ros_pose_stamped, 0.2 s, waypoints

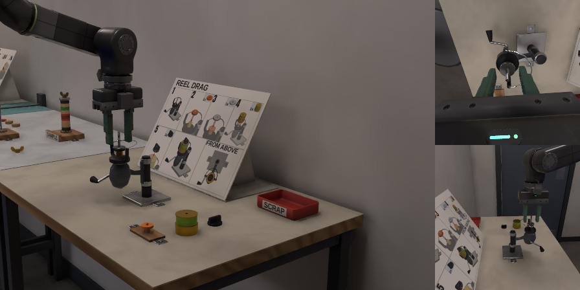R 619 229 170, 0 0 -100, 95 31 0, 40. Camera 364 -1087 469, 35 91 -23, 93 -36 1
pose: {position: {x: 0.6194, y: 0.2286, z: 0.1697}, orientation: {x: -0.586, y: -0.810, z: 0.001, w: 0.002}}
gripper: {position: 0.0398}

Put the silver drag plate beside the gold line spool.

pose: {position: {x: 0.6191, y: 0.2281, z: 0.1690}, orientation: {x: -0.586, y: -0.810, z: 0.000, w: 0.002}}
